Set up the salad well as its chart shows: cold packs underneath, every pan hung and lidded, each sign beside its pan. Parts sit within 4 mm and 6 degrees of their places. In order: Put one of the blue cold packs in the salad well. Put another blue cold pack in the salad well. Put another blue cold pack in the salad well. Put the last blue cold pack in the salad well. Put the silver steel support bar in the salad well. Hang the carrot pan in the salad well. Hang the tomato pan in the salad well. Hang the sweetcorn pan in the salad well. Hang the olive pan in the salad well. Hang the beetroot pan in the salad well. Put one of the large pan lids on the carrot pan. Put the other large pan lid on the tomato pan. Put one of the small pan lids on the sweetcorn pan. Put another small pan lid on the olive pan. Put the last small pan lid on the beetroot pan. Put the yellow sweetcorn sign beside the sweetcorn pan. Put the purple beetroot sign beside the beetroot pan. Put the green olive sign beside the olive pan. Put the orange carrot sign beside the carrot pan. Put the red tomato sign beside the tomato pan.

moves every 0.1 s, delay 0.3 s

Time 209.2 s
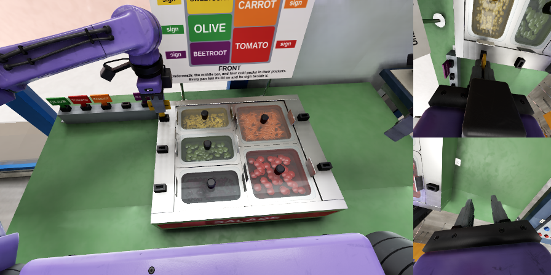C557 R614595314499600504583498555040e632576241 L468604342500600499506499400009e398551295 E496558

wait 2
L501500500
L502499500
L503499500
hold
L501501500
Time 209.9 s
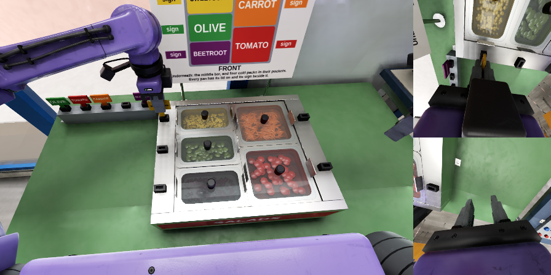C557 R614595313499600504583498555040e632576241 L468604342500600499506499400009e398551294 E496558

L500503500
L499505500
L499506500
L499507500
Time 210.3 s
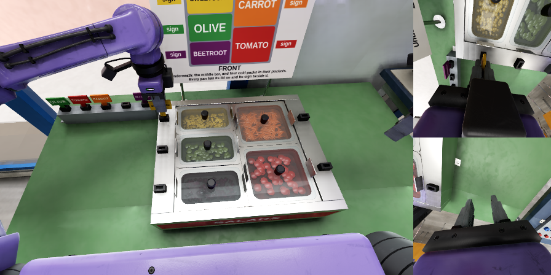C557 R614595313499600504583498555040e632576241 L469604342500600499506499400009e399550295 E496558

L500507500
L500507500
L500507500
L500507500
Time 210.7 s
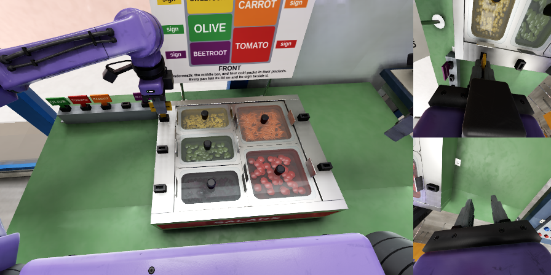C557 R614595313499600504583498555040e632576241 L469606342500600499506499400009e399551295 E496558

L500506501
L500504501
L500500500
hold
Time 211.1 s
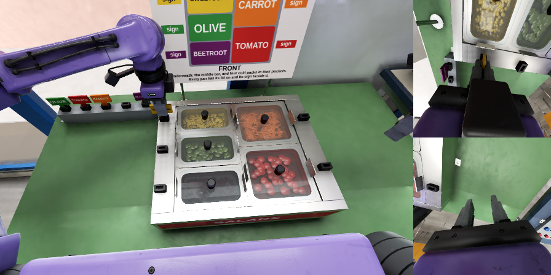C557 R614595313499600504583498555040e632576241 L469608342500600499506499400009e398552295 E496558

hold
hold
hold
hold
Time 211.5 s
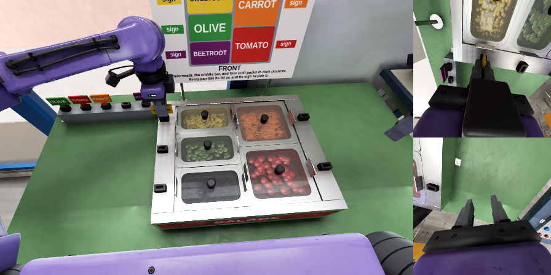C557 R614595313499600504583498555040e632576241 L469608342500600499506499400009e398552295 E496558

L500500501500500500514
hold
hold
hold
hold
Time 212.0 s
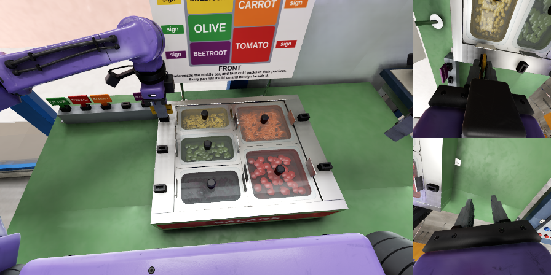C557 R614595313499600504583498555040e632576241 L469608342500600499506499400023e398552295 E496558

hold
L500499499
L500492499
L500482499
L499470500
L495463501
L481470506e493491492
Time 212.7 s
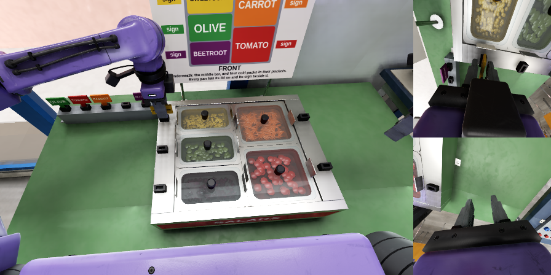C557 R614595313499600504583498555040e632576241 L469608342500600499506499400023e399552295 E496558

L465483512
L454496518
L451504522
L461511530499499500500e493514500
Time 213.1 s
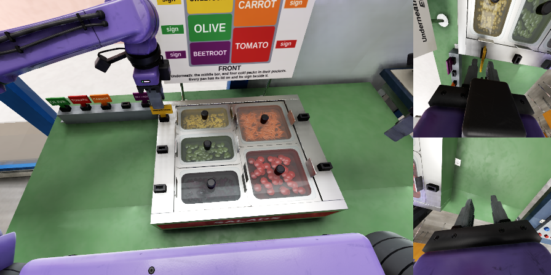C557 R614595313499600504583498555040e632576241 L467597342500600500506500400023e398546293 E496558

L474517538
L486522544
L492526545
L496534538e519521518
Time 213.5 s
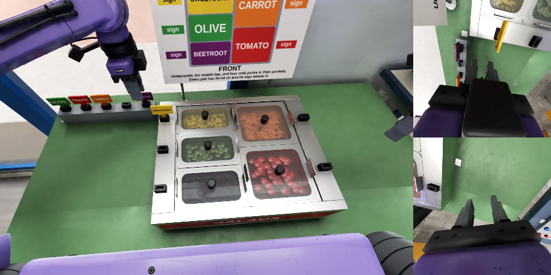C557 R615595313499600504583498555040e632576241 L452597350501600499506499400023e393550290 E496558

L498541528
L500543516
L500539508
L501531502
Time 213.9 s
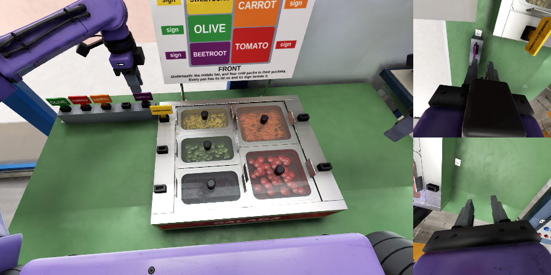C557 R614596313499600504583498555040e632576241 L448608366500600498507497400023e400558298 E496558

L501523500e498513500
L501514499
L500506500
hold
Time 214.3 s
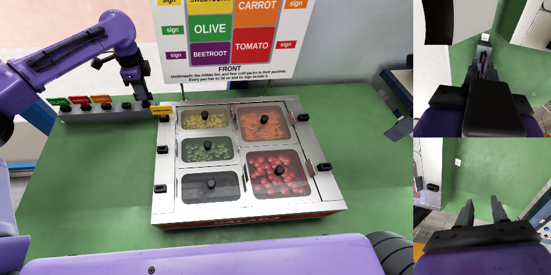C557 R614596313499600504583498555040e632576241 L448620369500600498507498400023e401562299 E496558

hold
hold
L500500500500501500478
hold
hold
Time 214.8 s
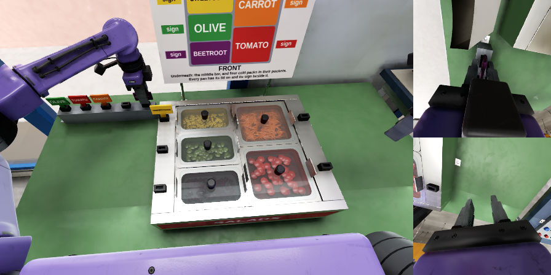C557 R614595313499600504583498555040e632576241 L448623369500600498507498400023e401564299 E496558

hold
hold
hold
L500499500
L500497500
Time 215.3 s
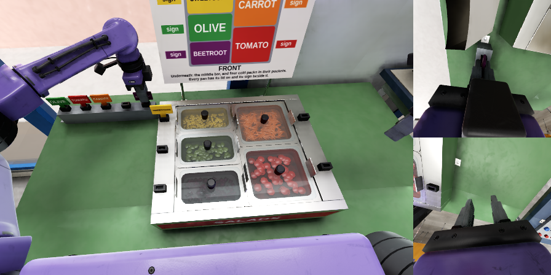C557 R614595313499600504583498555040e632576241 L448622369500600498506498400009e401564299 E496558

L500494500
L501492500
L501492500
L500493500
L500493500
L500493500
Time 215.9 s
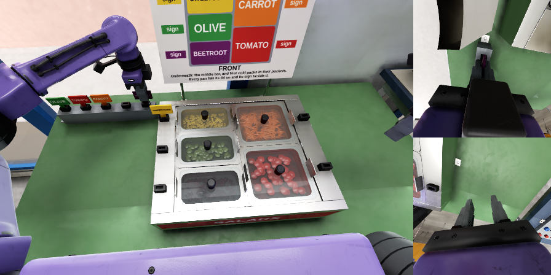C557 R614595313499600504583498555040e632576241 L448621369500600498506498400009e401563299 E496558

L500492499
L500493499
L499494499
hold
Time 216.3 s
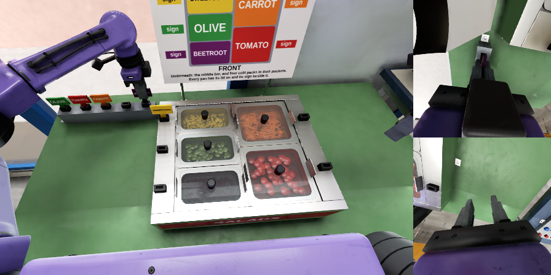C557 R614595313499600504583498555040e632576241 L448618369500600499506499400009e401562299 E496558

hold
L500500500
hold
hold
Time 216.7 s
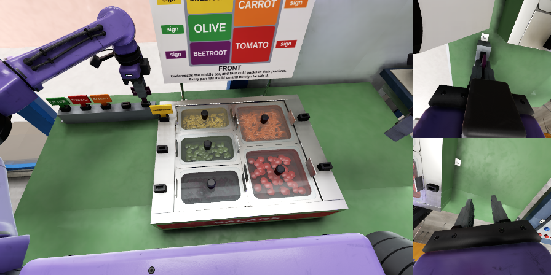C557 R614595313499600504583498555040e632576241 L448616368500600498506498400009e401561299 E496558

L500494500
L499485499
L497474493e494490495
L496466485
L495468472
L496476459
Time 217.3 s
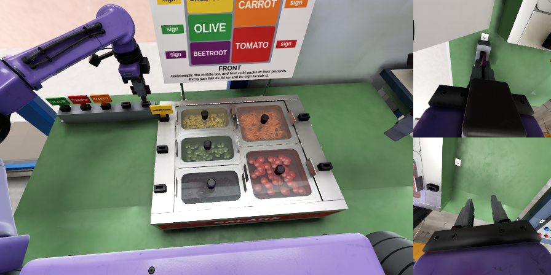C557 R614595313499600504583498555040e632576241 L448615368500600499506499400009e401560298 E496558

L496485448e468491471
L496490443
L497492441
L499492441
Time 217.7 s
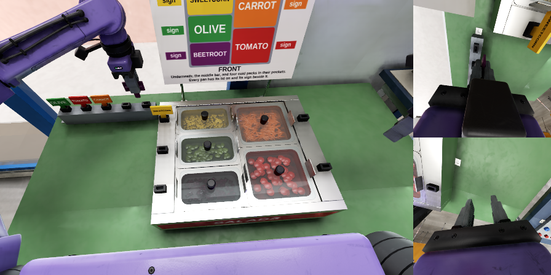C557 R614596313499600504583498555040e632576241 L446604358500600500506500400009e392554291 E496558

L502493441e476497470
L504493441
L508494441
L511495441
